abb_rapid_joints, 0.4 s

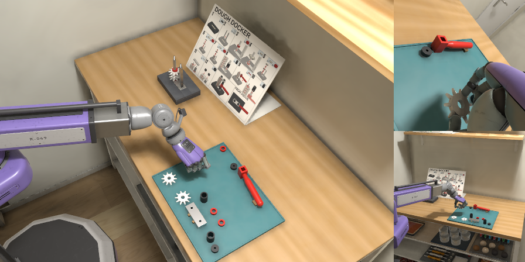R joints 33 83 82 -31 -60 56, 551 -413 64, -1 0 -100, 18 -98 0, 15, tips 17 23 104, 17 72 105, 6 34 78, -8 30 71, -18 31 63. Torso joints 708. Base. Camera 29 -940 1172, 45 44 -78, 70 -71 0
MoveAbsJ [33.1,83.5,81.5,-30.7,-60.1,56.5], vmax, fine, tool0;
g_MoveTo 15.2;
Set_thumb [17.2,22.8,104.4];
Set_index [16.9,72.4,105.4];
Set_middle [6.2,33.7,78.2];
Set_ring [-8.4,29.6,70.9];
Set_little [-17.6,31.3,63.3];
Set_torso [708.1];
Set_base [0.0,0.0,0.0];

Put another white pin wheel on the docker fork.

MoveAbsJ [29.3,84.4,64.8,-26.7,-56.2,46.6], vmax, fine, tool0;
g_MoveTo 0.3;
Set_thumb [17.2,25.1,103.6];
Set_index [17.1,69.1,104.2];
Set_middle [6.2,33.7,78.0];
Set_ring [-8.6,29.5,69.4];
Set_little [-16.9,31.4,64.0];
